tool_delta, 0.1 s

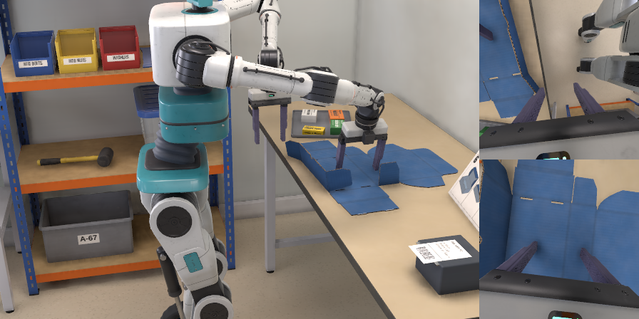R 348 840 1871, -6 96 26, 98 0 22, 111. L 82 781 1984, 1 100 -1, -98 0 -22, 75. Base. Camera 857, -1 40 92, 100 2 0

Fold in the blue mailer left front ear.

R496498511500500500501 L494491536500499500500 B500500500
